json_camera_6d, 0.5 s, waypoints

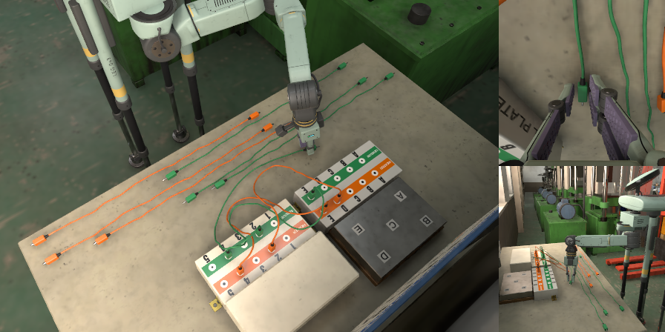R 177 -61 1184, 19 46 87, -26 -83 50, 21. Base. Camera 1009, 1 -52 -86
{"arm": {"position": [0.177, -0.061, 1.184], "rotation": [-0.948, 0.315, 0.039, -0.255, -0.830, 0.496], "gripper": 0.021}, "base": [0.000, 0.000, 0.000]}

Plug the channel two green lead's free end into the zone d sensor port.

{"arm": {"position": [0.178, -0.060, 1.189], "rotation": [-0.948, 0.316, 0.039, -0.256, -0.829, 0.497], "gripper": 0.021}, "base": [0.000, 0.000, 0.000]}
